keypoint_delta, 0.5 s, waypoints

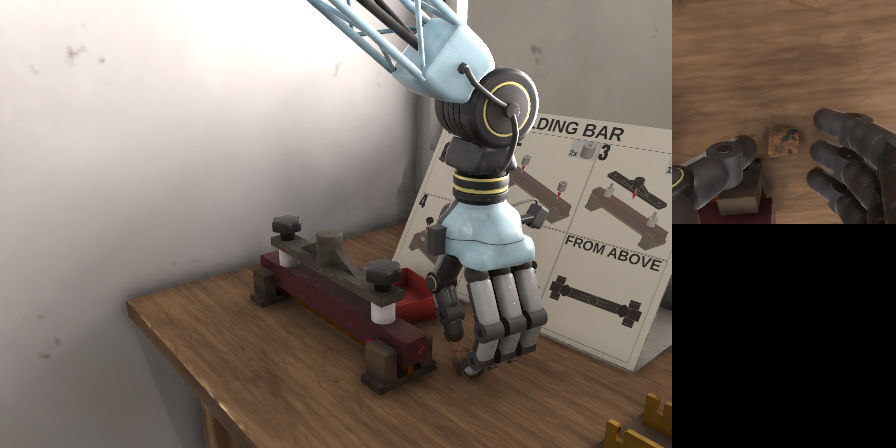R 152 380 655, 0 100 -1, 45 -1 -89, 46, tips 0 -36 176, 30 33 178, 0 34 178, -30 34 178. Camera 426, -1 33 94, 100 3 0

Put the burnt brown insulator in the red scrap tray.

R500520498504499497499500505t500500500i500500500m500501500r500500500
